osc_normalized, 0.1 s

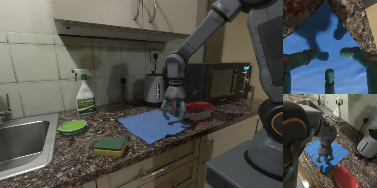R 376 162 48, 0 0 -100, -52 85 0, 44, tips 0 -30 146, 26 15 146, -26 15 146. Camera -73 582 297, 86 -47 -22, -48 -88 -2

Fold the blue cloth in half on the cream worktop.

[-0.022, 0.014, 0.013, -0.002, 0.001, -0.103, 0.36, 0.000, 0.000, 0.000, 0.000, 0.000, 0.000, 0.000, 0.000, 0.000]
